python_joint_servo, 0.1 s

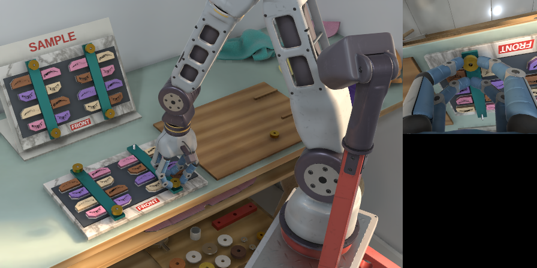R joints -1 19 139 -7 19 -47, 659 -3 48, 6 -4 -100, 57 82 0, 19, tips 18 -16 146, 18 19 146, -18 7 143, -18 -7 143. Torso joints 383. Base. Camera 94 1056 1051, 34 -73 -59, -89 -46 5
arm.servo_j([-0.020, 0.327, 2.428, -0.129, 0.333, -0.825])
arm.gripper.move(0.019)
arm.move_thumb(0.018, -0.016, 0.146)
arm.move_index(0.018, 0.019, 0.146)
arm.move_middle(-0.018, 0.007, 0.143)
arm.move_ring(-0.018, -0.007, 0.143)
torso.move(0.383)
base.move(0.000, 0.000, 0.000)

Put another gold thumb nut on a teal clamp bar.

arm.servo_j([-0.015, 0.334, 2.420, -0.180, 0.365, -0.277])
arm.gripper.move(0.004)
arm.move_thumb(0.018, -0.007, 0.142)
arm.move_index(0.020, 0.004, 0.141)
arm.move_middle(-0.018, 0.005, 0.142)
arm.move_ring(-0.018, -0.004, 0.142)
